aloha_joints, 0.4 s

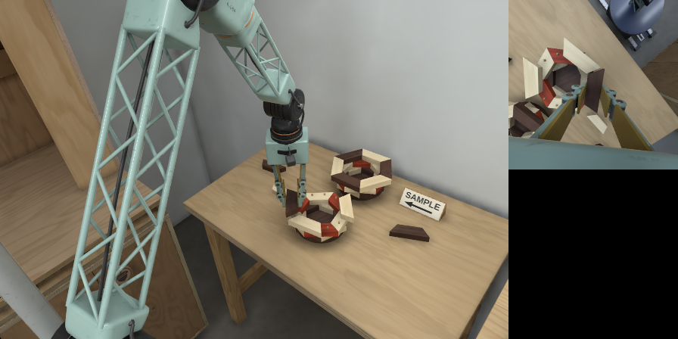R joints -13 32 115 1 32 153, 690 150 136, 0 1 -100, -63 78 1, 36. Torso joints 155. Base. Camera 44 -459 927, 52 62 -60, 70 -71 -13
[-0.220, 0.566, 2.011, 0.013, 0.563, 2.672, 0.21, 0.155, 0.000, 0.000, 0.000]

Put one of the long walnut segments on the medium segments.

[-0.224, 0.574, 2.012, 0.001, 0.555, 2.682, 0.16, 0.155, 0.000, 0.000, 0.000]
